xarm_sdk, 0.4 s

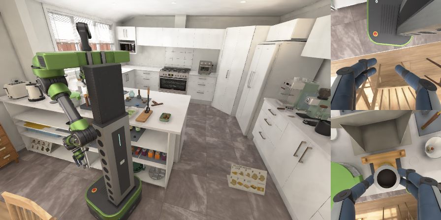R 676 -329 1189, 2 -23 -97, -98 -19 3, 46, tips 0 -30 144, 12 32 146, -12 33 147. L 37 219 762, 0 0 -100, -100 0 0, 40, tips 0 29 145, 12 -28 146, -12 -28 146. Base. Camera -915 584 1675, 44 -78 -44, -86 -51 4
right.set_servo_cartesian([675.9, -329.2, 1189.2, 178.4, -13.5, -78.9])
right.set_gripper_position(307)
right.move_thumb(0.0, -30.5, 144.4)
right.move_index(11.5, 31.8, 146.4)
right.move_middle(-11.5, 32.6, 146.6)
left.set_servo_cartesian([36.9, 219.0, 761.6, 179.9, 0.2, -89.9])
left.set_gripper_position(267)
left.move_thumb(0.0, 28.8, 145.0)
left.move_index(11.5, -27.9, 146.4)
left.move_middle(-11.5, -27.9, 146.4)
base.move(0.0, 0.0, 0.0)

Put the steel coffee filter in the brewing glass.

right.set_servo_cartesian([676.5, -328.9, 1185.2, 178.4, -13.5, -78.9])
right.set_gripper_position(208)
right.move_thumb(0.0, -0.4, 133.3)
right.move_index(11.5, 6.0, 138.4)
right.move_middle(-11.5, 5.5, 138.7)
left.set_gripper_position(269)
left.move_thumb(0.0, 29.1, 145.1)
left.move_index(11.5, -27.3, 146.5)
left.move_middle(-11.5, -27.3, 146.5)
base.move(0.1, 0.0, 0.0)
